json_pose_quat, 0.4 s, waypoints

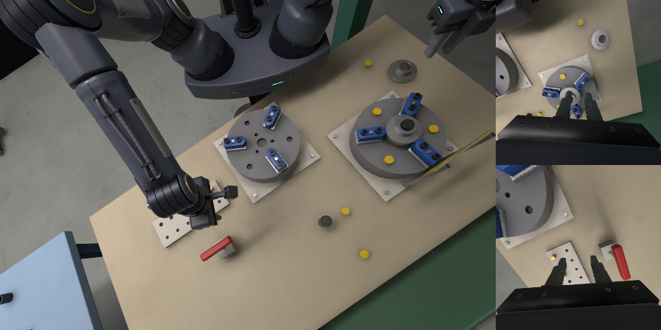R 537 -172 162, -1 1 -100, 99 11 0, 46. L 303 398 292, 0 -1 -100, 0 100 -1, 24. Base. Camera 638 22 763, -31 -14 -94, 13 97 -19
{"right": {"position": [0.537, -0.172, 0.162], "rotation": [0.006, -0.668, -0.744, -0.002], "gripper": 0.046}, "left": {"position": [0.303, 0.398, 0.292], "rotation": [0.000, 0.002, 1.000, -0.003], "gripper": 0.024}, "base": [0.000, 0.000, 0.000]}

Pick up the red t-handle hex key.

{"right": {"position": [0.641, -0.193, 0.161], "rotation": [0.003, -0.535, -0.845, -0.006]}}
